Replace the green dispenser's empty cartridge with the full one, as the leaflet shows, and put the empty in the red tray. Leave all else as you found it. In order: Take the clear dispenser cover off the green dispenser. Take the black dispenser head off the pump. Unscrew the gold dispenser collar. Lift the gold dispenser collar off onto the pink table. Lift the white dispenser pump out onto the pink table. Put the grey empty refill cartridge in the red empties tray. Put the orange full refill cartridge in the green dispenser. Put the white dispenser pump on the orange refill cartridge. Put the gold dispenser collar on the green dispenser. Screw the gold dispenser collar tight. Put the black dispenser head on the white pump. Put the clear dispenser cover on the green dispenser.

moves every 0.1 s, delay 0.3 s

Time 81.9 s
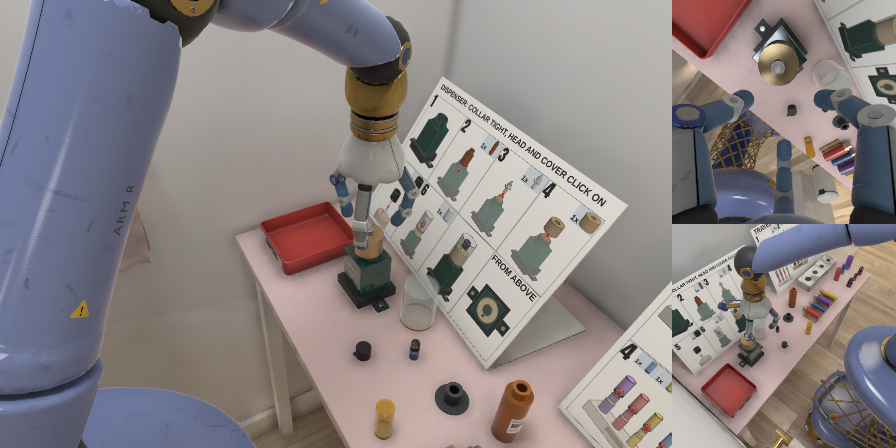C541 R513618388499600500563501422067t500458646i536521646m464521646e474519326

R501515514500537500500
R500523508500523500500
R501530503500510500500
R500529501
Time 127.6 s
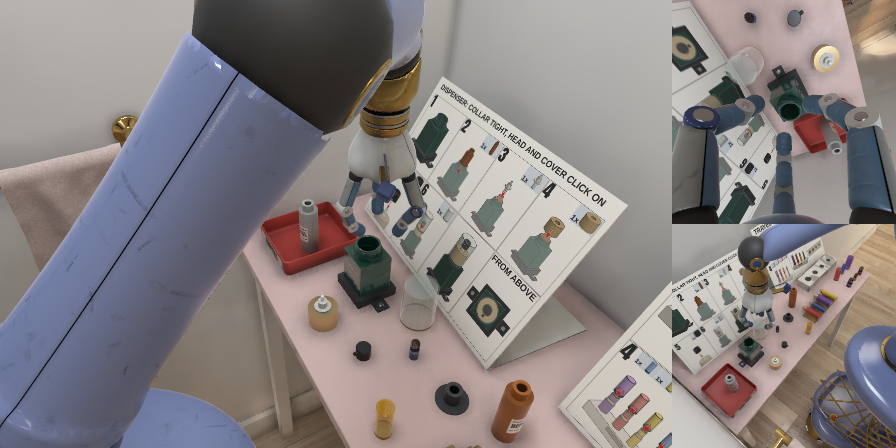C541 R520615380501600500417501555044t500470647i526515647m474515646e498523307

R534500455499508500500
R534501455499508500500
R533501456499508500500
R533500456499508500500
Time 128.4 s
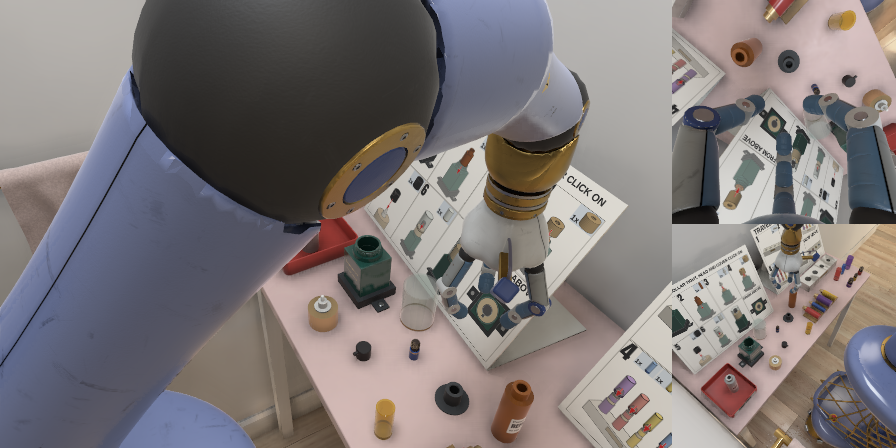C541 R549615342500600499432501573044t500470647i526515647m474515646e499520286

R508529491499502499500
R503525497500501499500
R500516499
R500508500
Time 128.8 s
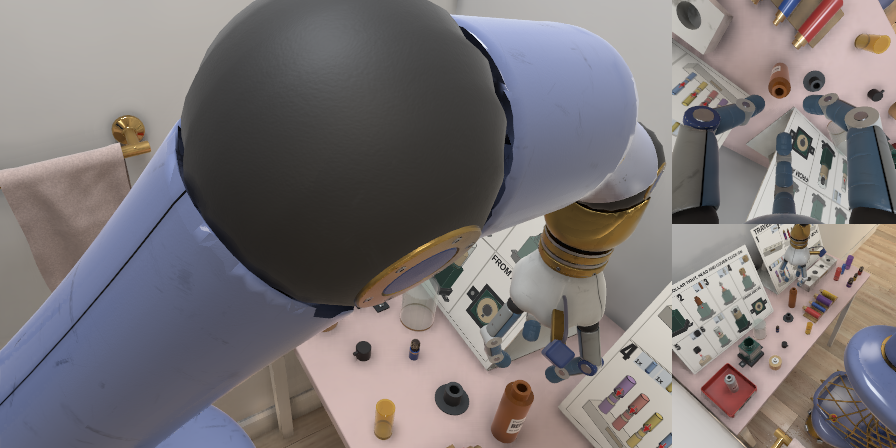C541 R557622333500600499436501577044t500470647i526515647m474515646e503523282

hold
hold
R499499500
R499501500t500501500i499499500m501499501
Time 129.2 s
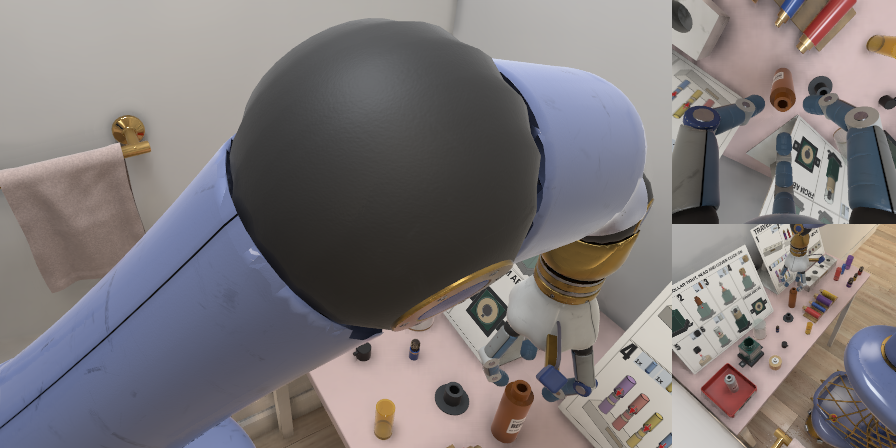C541 R557628333500600499436501577044t500470647i526515647m474515646e506526283

R501509500
R502516501
R501518501
R500515500
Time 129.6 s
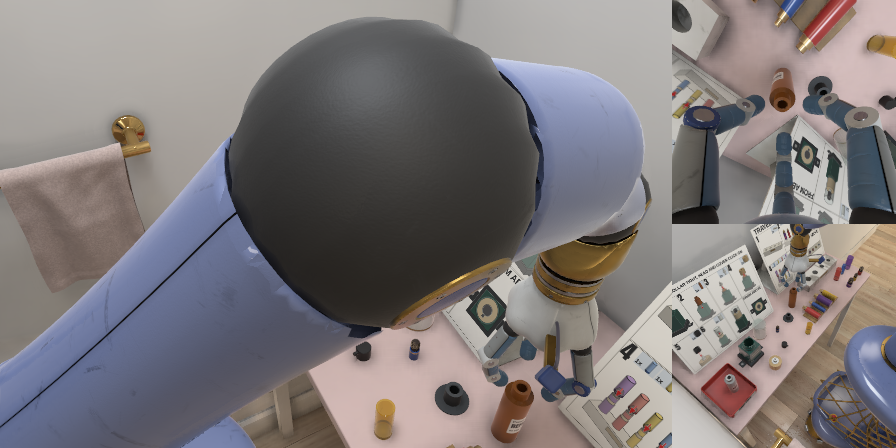C541 R557630333500600499436501577043t500470647i525515647m474515647e507526283

R500508500
hold
hold
hold
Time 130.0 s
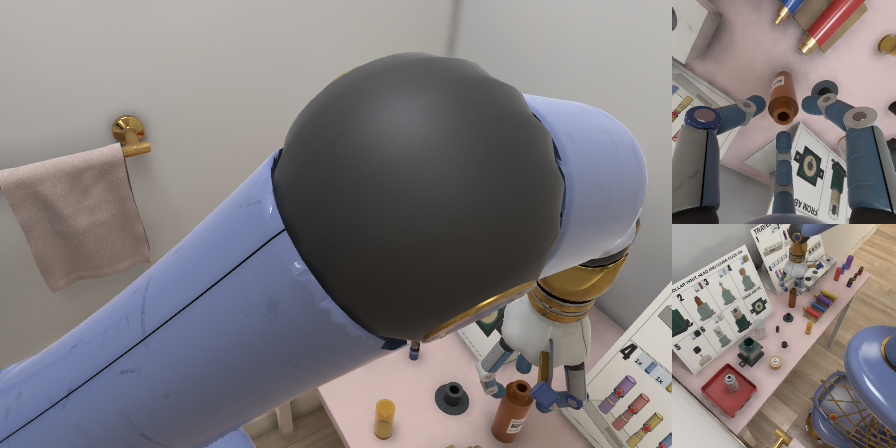C541 R558636333500600499436501577042t500471647i525514647m475514647e509529284

Rt500507500i495497500m506497500
Rt500512500i490494500m511494500
Rt500513500i489494500m512494500
Rt500503499i497499499m503498499
Rt500506498i493496497m507496497
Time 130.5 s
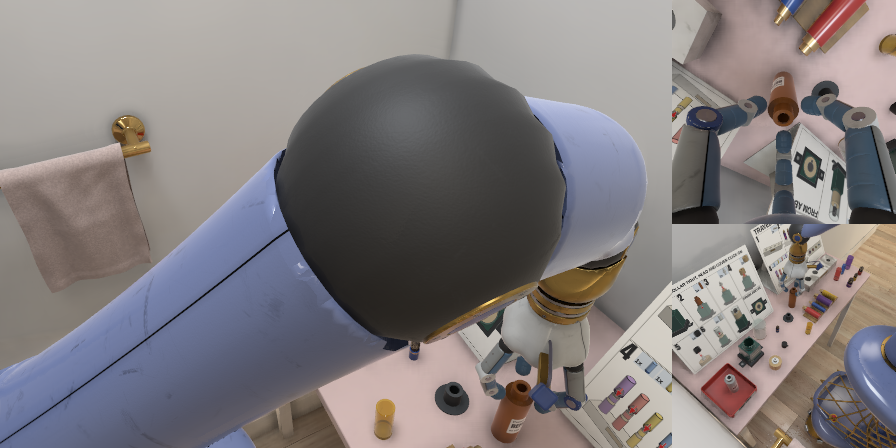C541 R558636333501600499436501577037t500474647i523513647m477513647e510529284

Rt500501500i496498500m503498500
R500494500t500505498i495497498m506497498
R500484500t500508497i491495496m509495496
R499474499t500511495i488493493m513493492
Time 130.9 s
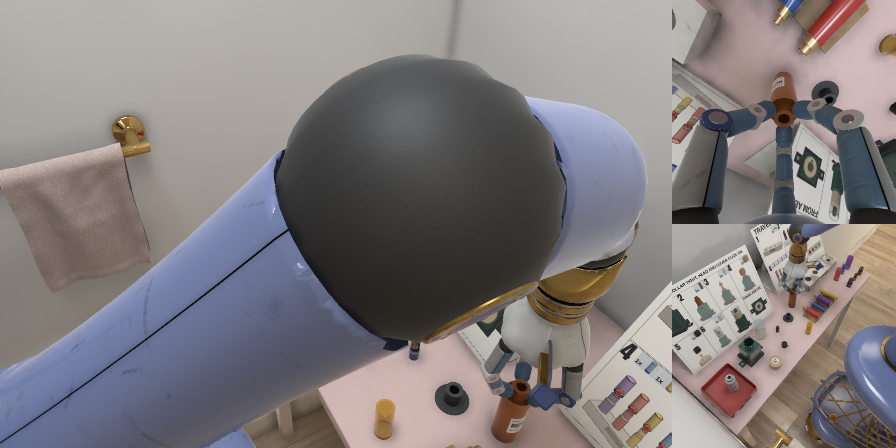C541 R558636333501600499436501577018t500483647i515509646m486508646e509529284

R500466499
R500463499m512493493
R499462500m511493494
R499462501i488493493
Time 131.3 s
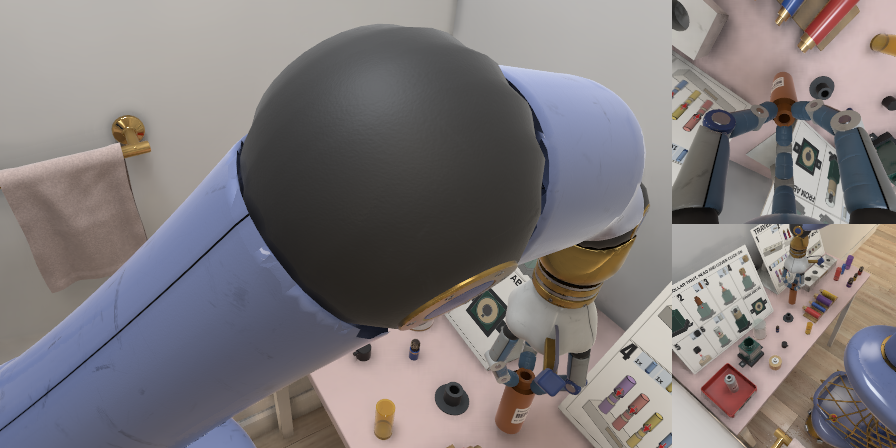C541 R557628333501600499436501577016t500484646i514509646m487508646e507526283

R499463503
R496466509
R491473515
R485481524
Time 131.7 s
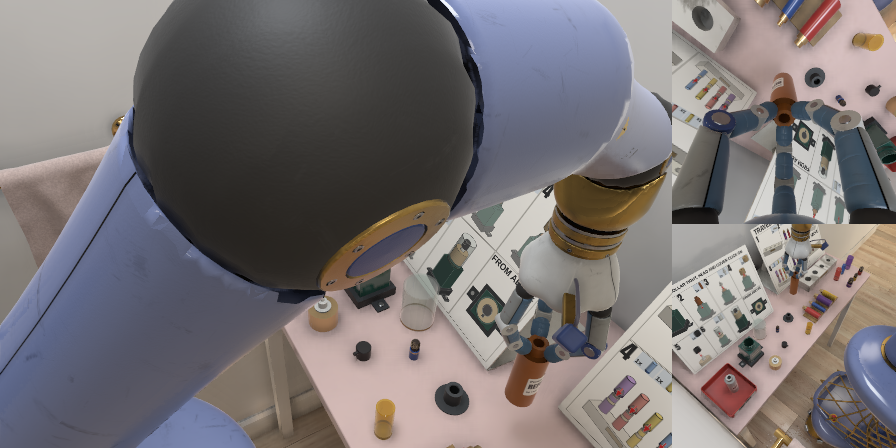C541 R557610333501600499436501577016t500484646i514509646m487508646e499519282

R479488534
R474493540
R471494544
R470495544
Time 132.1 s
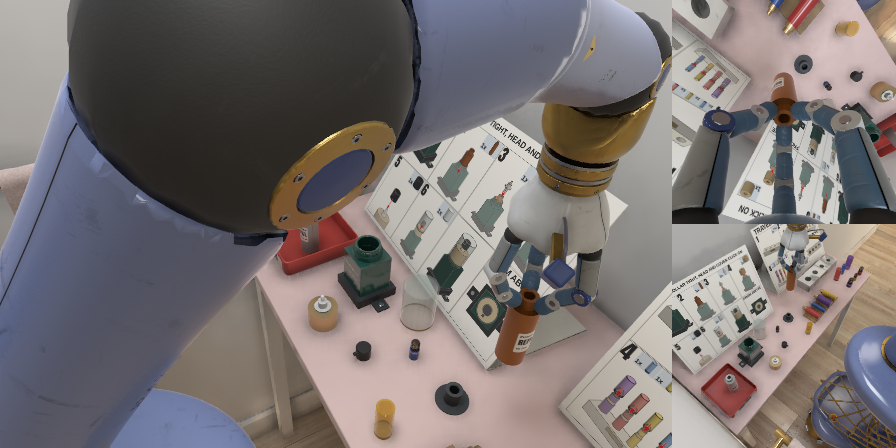C541 R552601341501600499436501577016t500484646i514509646m487508646e496517285

R470495544e501503520
R471494544
R471494545
R471494546
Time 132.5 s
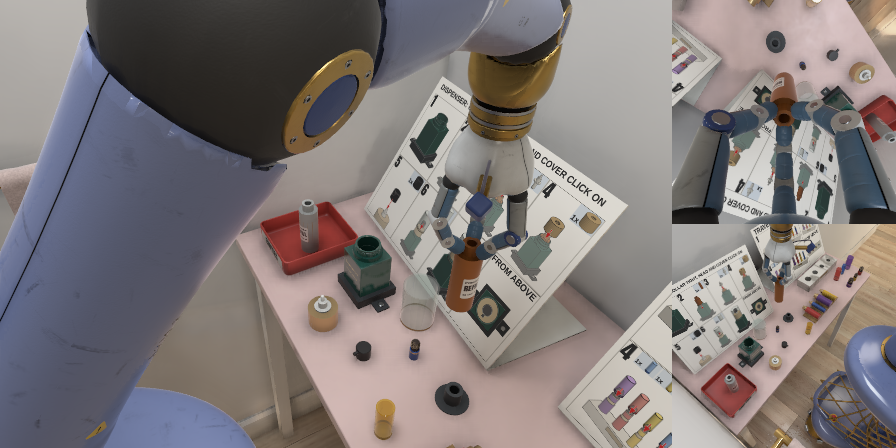C541 R540599359501600499436502577015t500484646i514509646m487508646e494517293

R471494547
R471495545
R473495542
R477501534
